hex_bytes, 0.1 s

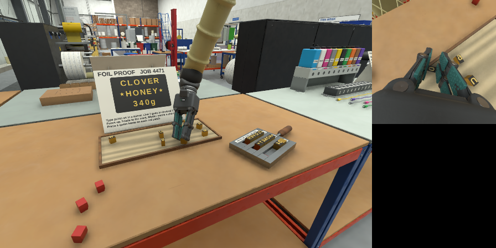R -14 301 542, -15 76 -64, -89 18 42, 20. Base. Camera 1210, 0 43 90, 100 0 0

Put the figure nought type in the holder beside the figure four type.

800800800800800800DE8800800800
